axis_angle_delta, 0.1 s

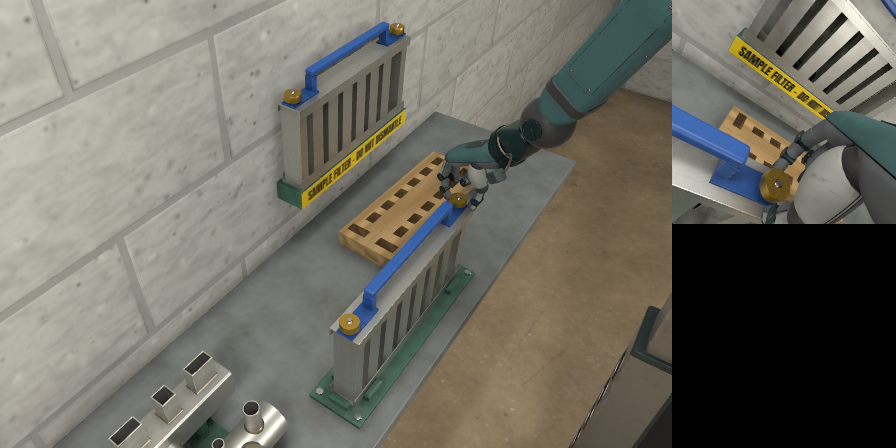R -70 -481 198, 0 1 -100, -29 -96 0, 18, tips 9 24 124, 21 69 125, 6 44 70. Base. Camera 695 -213 844, -61 -42 -67, -58 82 0

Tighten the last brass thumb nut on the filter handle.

position: 0.0 0.0 0.0; gripper: 0.7; thumb: -1.2 0.9 0.0; index: 1.1 -0.8 0.0; middle: 0.0 0.0 -0.1
